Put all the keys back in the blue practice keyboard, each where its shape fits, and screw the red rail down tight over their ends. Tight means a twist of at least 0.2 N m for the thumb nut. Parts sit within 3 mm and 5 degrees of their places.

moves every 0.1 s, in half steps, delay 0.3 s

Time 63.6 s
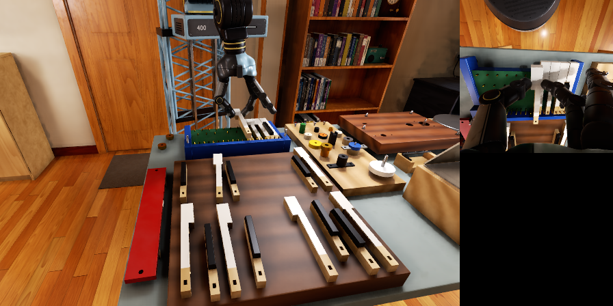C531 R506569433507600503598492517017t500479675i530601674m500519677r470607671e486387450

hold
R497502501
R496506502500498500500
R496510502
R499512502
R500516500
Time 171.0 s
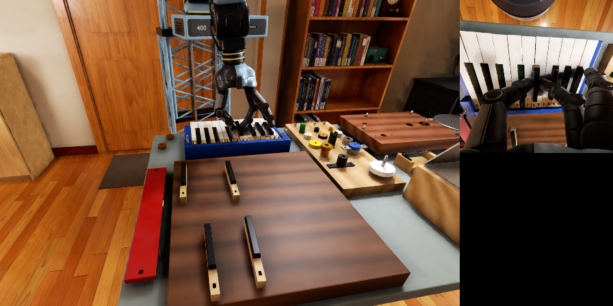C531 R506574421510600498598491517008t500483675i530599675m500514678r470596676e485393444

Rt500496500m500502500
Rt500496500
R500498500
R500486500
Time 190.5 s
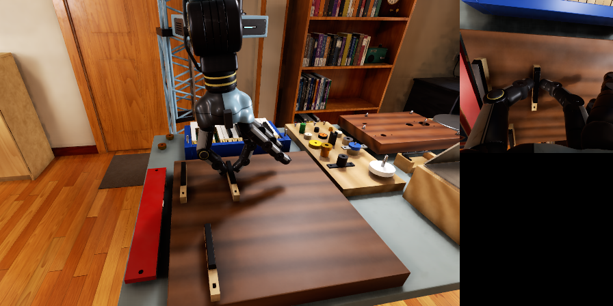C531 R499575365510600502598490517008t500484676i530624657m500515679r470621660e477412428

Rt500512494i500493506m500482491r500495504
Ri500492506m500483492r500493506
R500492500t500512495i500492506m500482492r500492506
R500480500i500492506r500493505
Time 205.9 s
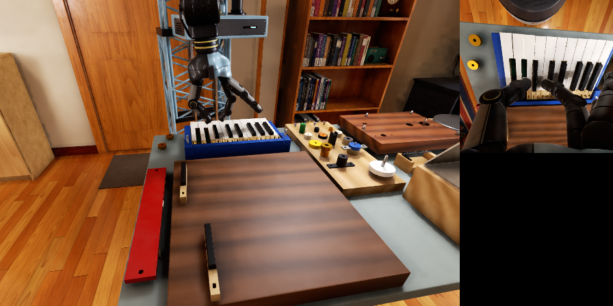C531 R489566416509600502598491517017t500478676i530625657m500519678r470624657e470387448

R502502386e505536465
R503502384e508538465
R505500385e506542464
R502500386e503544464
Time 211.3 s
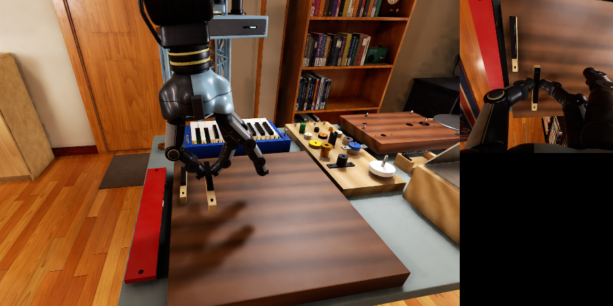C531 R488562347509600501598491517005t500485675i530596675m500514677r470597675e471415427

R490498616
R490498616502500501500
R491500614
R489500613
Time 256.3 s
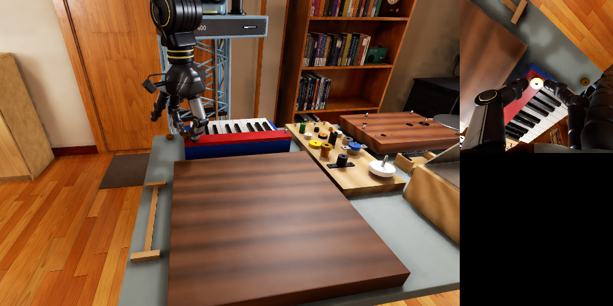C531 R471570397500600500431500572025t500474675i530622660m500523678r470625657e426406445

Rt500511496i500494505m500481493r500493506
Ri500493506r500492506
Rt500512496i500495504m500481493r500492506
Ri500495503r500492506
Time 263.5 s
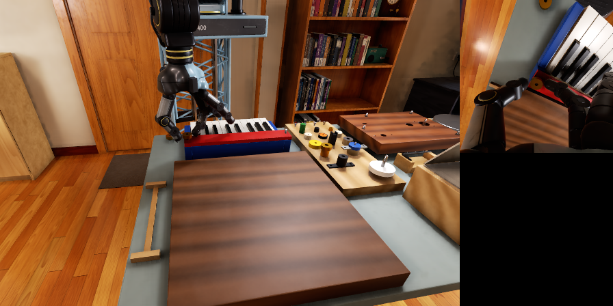C531 R471570397500600500567500574030t500472675i530624658m500526678r470625656e448397443

R500500500499396497500
R500500500498398499500
R502500501498400499500
R502500501500412500500
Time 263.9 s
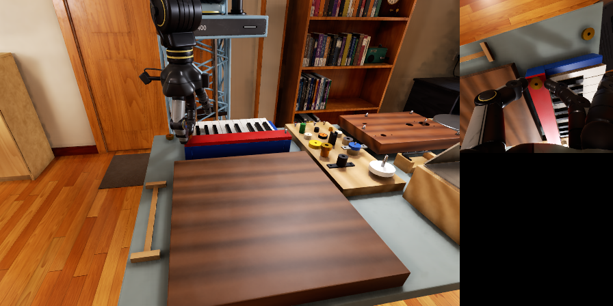C531 R471570397500600500494500600030t500472675i530624658m500526678r470625657e434401444

R500500500500448500500
hold
hold
hold
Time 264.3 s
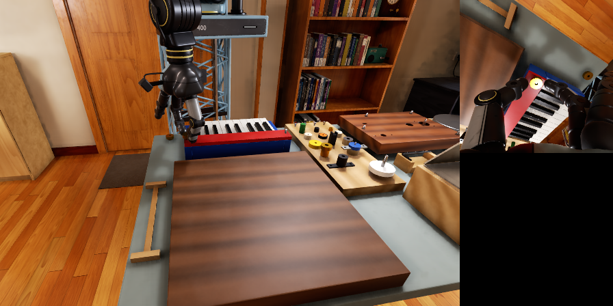C531 R470570397500600500436500577030t500472675i530624658m500526678r470625657e426405445

hold
hold
Rm500499500
Rt500504500m500495500
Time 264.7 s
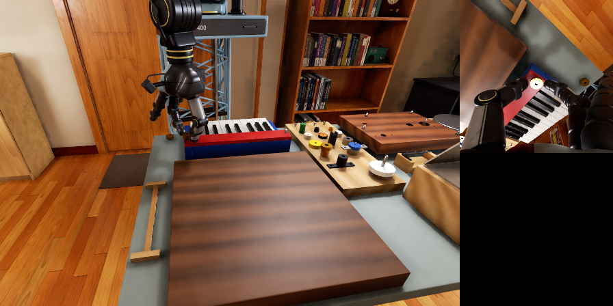C531 R471570397500600500431500572030t500472675i530624658m500526678r470625657e426406445

Rt500508500m500492500
Rt500504500m500499500
Ri500500499m500495498r500498502
Rt500506497i500497503m500488495r500493506
Rt500511495i500493506m500480492r500493506
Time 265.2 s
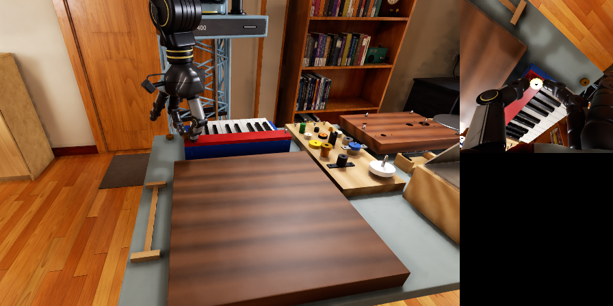C531 R471570397500600500431500573023t500476676i530624658m500522678r470625657e426406445

Rt500510496i500492506m500482493r500492506
Rt500511496i500491506m500481493r500492506
Ri500493505r500492506
R500498500500508500500i500492505r500492505
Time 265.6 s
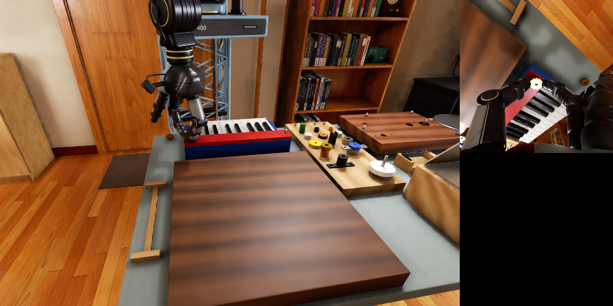C531 R471570397500600500431500573020t500477675i530618663m500521677r470619662e426406445

R500498500500542500500i500492505r500492505
R500500500500576500500i500493504r500492505
R500500500500592500500i500494503r500492505
R500500500500598500500i500495503r500492504
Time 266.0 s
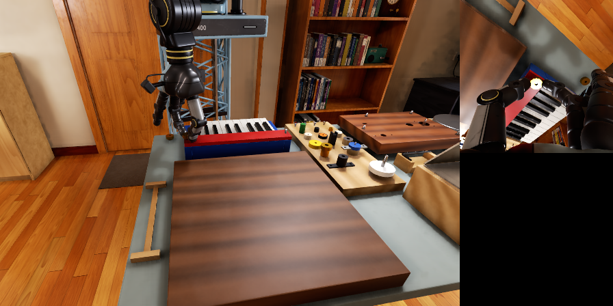C531 R471570397500600500435500576020t500477675i530608670m500520677r470609669e426406445

R499498502502602501500i500495502r500495502
R499500502502604501500i500496502r500497501
R500500500502606501500t500512496r500496501
R499500502502608501500i500497501
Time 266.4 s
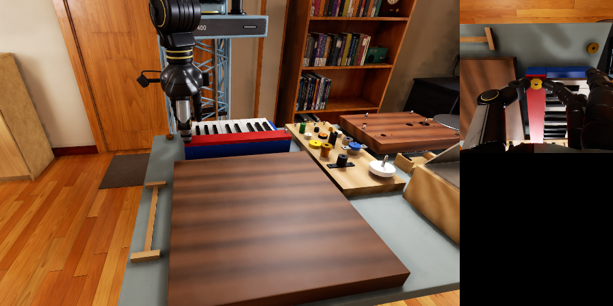C531 R471570397501600500499500600020t500477675i530600674m500520677r470599675e435401444

R499500502502608501500
R499500502502608501500
R499500502502608501500
R499500502502608501500
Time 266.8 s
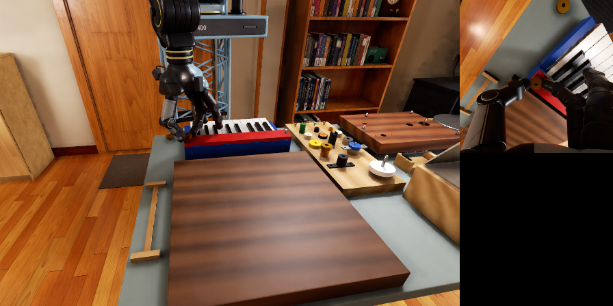C531 R471570397501600500571500571020t500477675i530596676m500520677r470594676e447397443

R499500502502606501500
R499500502502606501500
R499500502502608501500
R499500502502608501500
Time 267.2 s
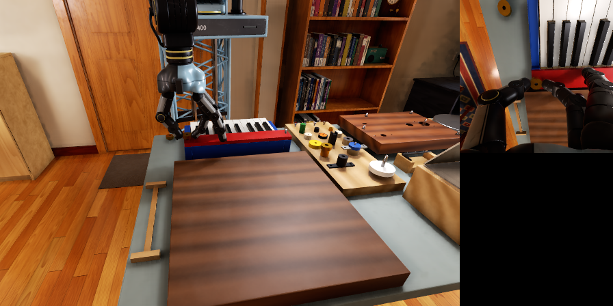C531 R471570396501600500599499488020t500477675i530595676m500520677r470594676e461395442

R499500502501608503500
R499500502501606503500
R499500502500606500500
R497500501500608500500
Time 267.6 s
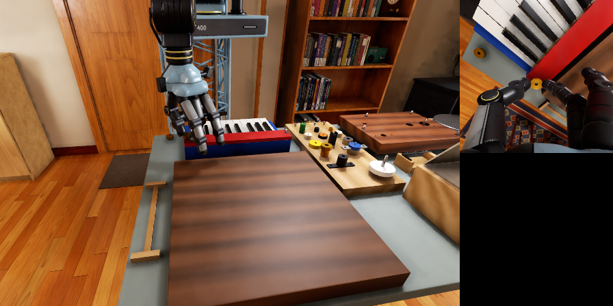C531 R471570396500600500560500420020t500477675i530595676m500521677r470594676e472394442

R497500501502608501500
R500500500502606501500
R497500501500606500500
R497500501499608502500
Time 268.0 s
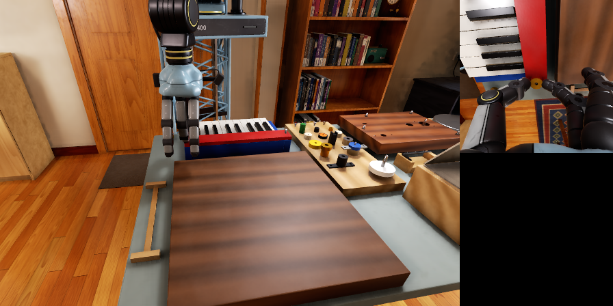C531 R471570396501600500483500401020t500477675i530595676m500520677r470594676e482395441

R497500501501608503500
R497500501502606501500
R497500501500606500500
R497500501499608502500
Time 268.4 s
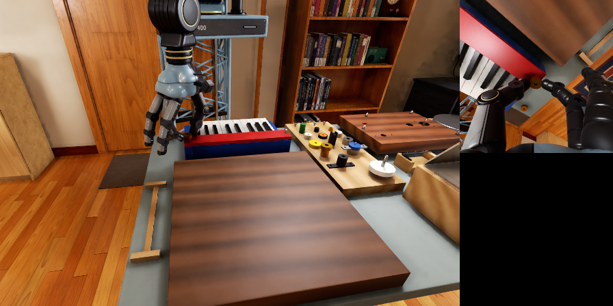C531 R471570397500600500424500436020t500476675i530595676m500520677r470594676e490396441

R497500501501606503500
R497500501502600501500m500484494
R496500500500596500500
R496502500499594502500e560528502
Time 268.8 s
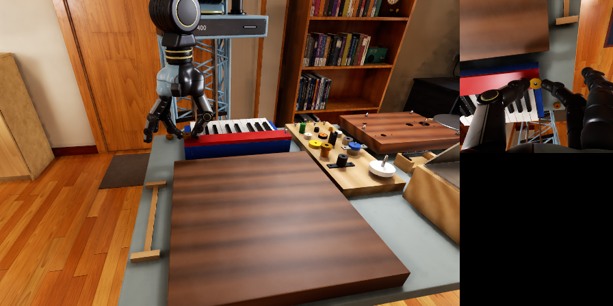C531 R471570397501600500401501510020t500476675i530595676m500519677r470594676e502399442

R496500500501584503500
R496500500501550503500
R496500500500518500500
R496500500500502500500
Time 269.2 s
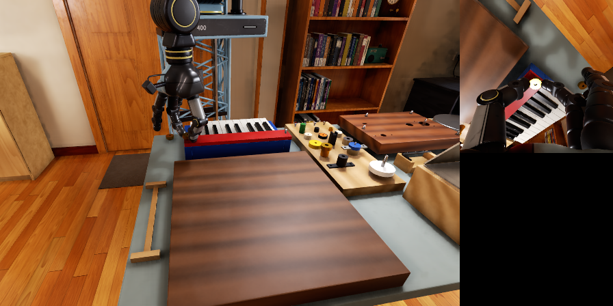C531 R471570397501600500432501573020t500476675i530595676m500519677r470594676e514404442

hold
Rt500509497m500488496
Rt500503499m500496499
R496500500500488500500t500499500m500501500
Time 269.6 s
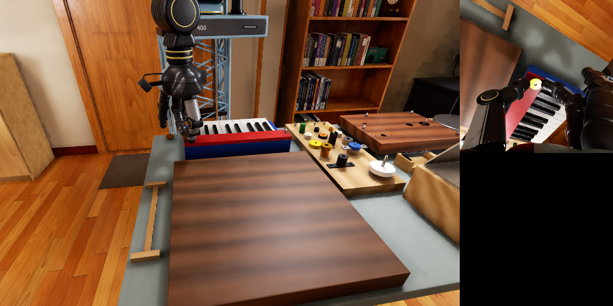C531 R471570397501600500444501583020t500476675i530595676m500519677r470594676e519406442

R496500500500456500500
R497500501500422500500t500499500
R500500500500404500500t500499500m500501500
R501500503500400500500t500498500i500504498m500503500r500504498
R502500501500398500500
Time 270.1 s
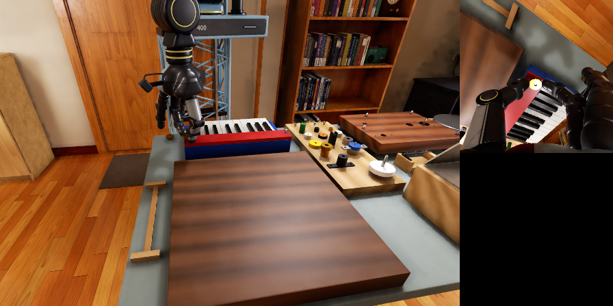C531 R471570396500600500428501569024t500474676i530595676m500521678r470594676e514403442

R500498500500396500500t500498500
R500498500500394500500i500503499m500502500r500503499
R500500500501392498500t500501500i500513493m500502500r500514493
R500500500501392498500t500501500i500519489m500502500r500518490
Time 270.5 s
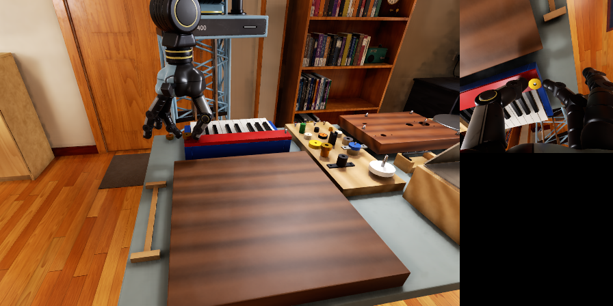C531 R471570397500600500401500511028t500472676i530597675m500523678r470597675e505400442

R500500500500392500500i500516489r500519488
R502498501500394500500i500512491r500513490
R502500501501394498500i500505496r500508493
R500500500501392498500i500509492m500501500r500504496
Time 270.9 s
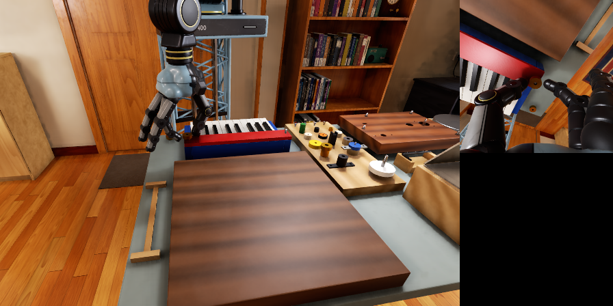C531 R471570396500600500423500436030t500471676i530610668m500525678r470609668e493396441

R500500500499392497500i500505496r500505496
R500498500498394499500i500503497
R500498500500394500500i500501499r500505496
R500500500500394500500i500502498
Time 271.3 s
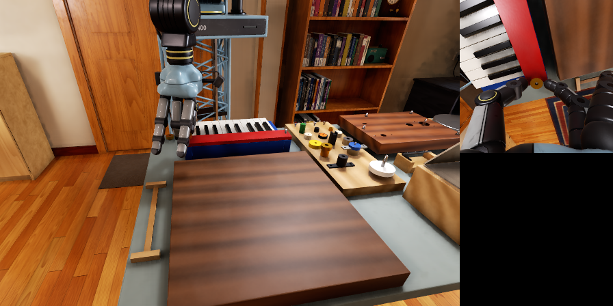C531 R471570397500600500493500400031t500472676i530621660m500526678r470619662e482395441

R500500500501394498500
R499500502501394498500
R500500500498394499500r500502498e457502502
R500500500498394499500
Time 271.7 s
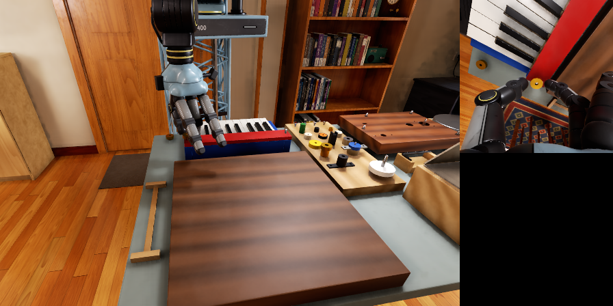C531 R471570397500600500567500425031t500472676i530622659m500526678r470624658e471394442

R500500500500392500500
R500500500500392500500
R500500500498394499500
R502500501499394497500
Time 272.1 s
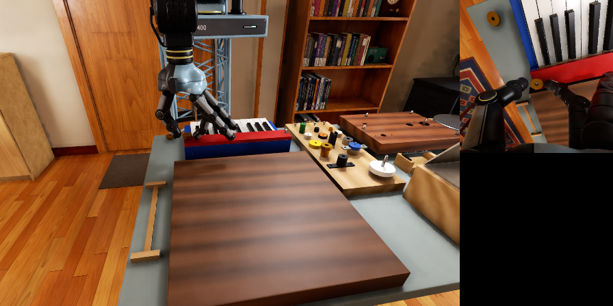C531 R471570397500600500600500506031t500472676i530623659m500526678r470623659e459395442

R500500500501394498500
R500500500500394500500
R502500501498394499500
R502500501498396499500
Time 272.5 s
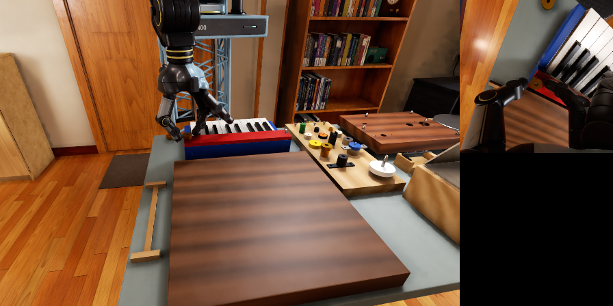C531 R471570397500600500572500570031t500472676i530623659m500526678r470623659e449397443

R498500499498400499500
R500500500498402499500
R502500501500404500500
R500500500500416500500
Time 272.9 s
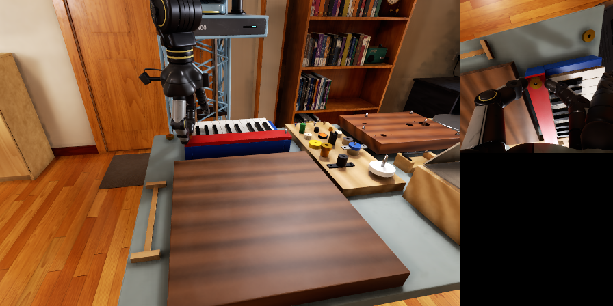C531 R471569397500600500491500600031t500472676i530623659m500526678r470623659e434402444

R500500500501450498500
hold
hold
hold
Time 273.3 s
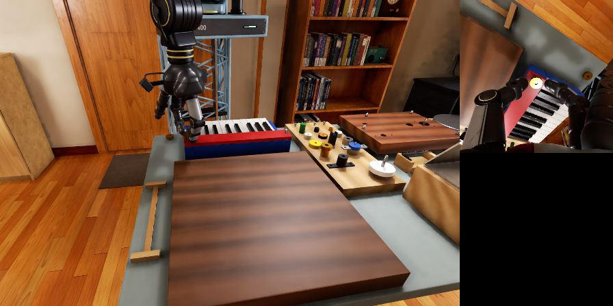C531 R471570397500600500436500577031t500472676i530623659m500526678r470623659e426406445

hold
Ri500502498r500502498
Rt500504500m500497500
Rt500507500m500493500
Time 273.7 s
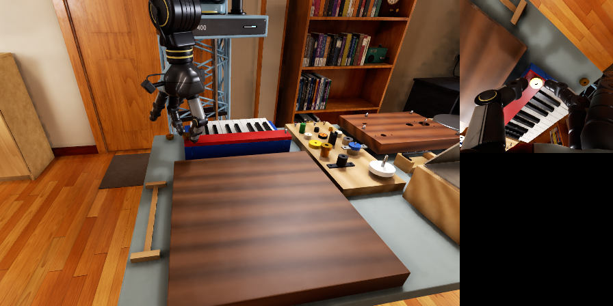C531 R471570397500600500431500572031t500472676i530623659m500526678r470623659e424406445

Rt500510500m500490500
Rt500501500m500496500
Rt500502499i500502498m500497499
Rt500507497i500499500m500489495r500499500
Rt500513495i500495504m500482492r500495504
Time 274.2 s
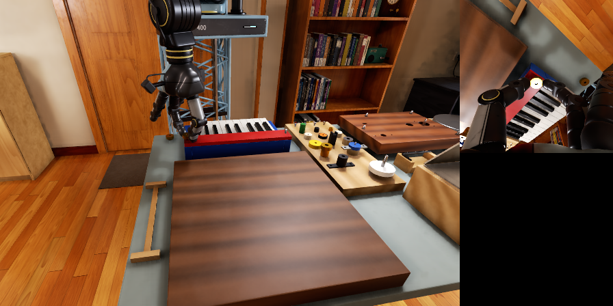C531 R471569397500600500431500572023t500476676i530622659m500522679r470622659e424406445

Rt500514495i500493505m500481492r500493506
Rt500514495i500494504m500481493r500494505
Ri500496503r500495503
R500500500500524500500r500496503
R500500500500562500500i500501499r500498501
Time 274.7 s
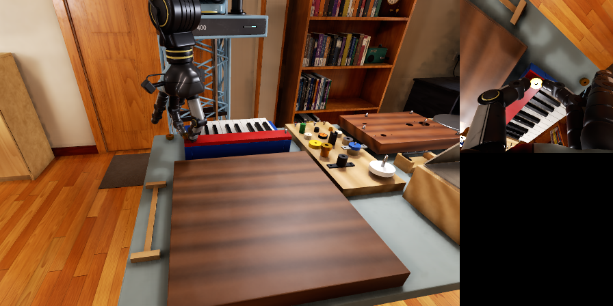C531 R471570397500600500431500572020t500477676i530614666m500520677r470615666e424406445

R502500501500588500500
R502500501501596503500
R502500501502598501500r500497502
R502500501502600501500r500495503
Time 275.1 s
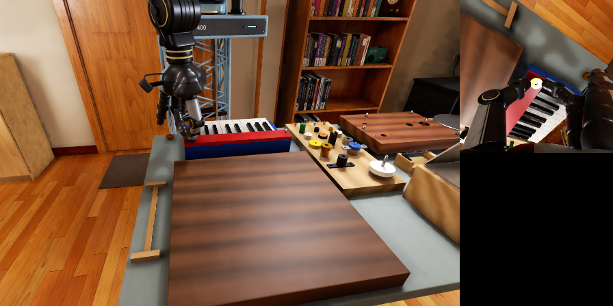C531 R471570397501600500455500589020t500477675i530607671m500520677r470607671e430403444

R501500503502602501500
R501500503502604501500
R501500503502606501500r500498501
R501500503502608501500
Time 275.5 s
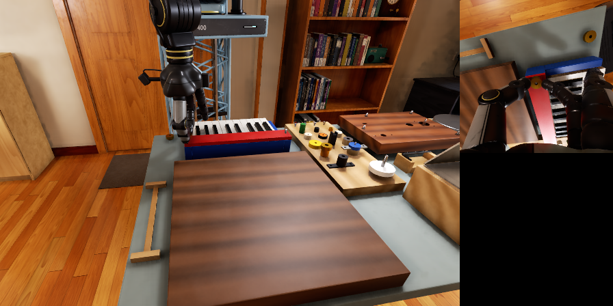C531 R471570397501600500518500598020t500477676i530603673m500520677r470606672e439400443

R502500501502608501500r500498501
R501500503502608501500
R501500503502608501500
R503500502502608501500r500498501
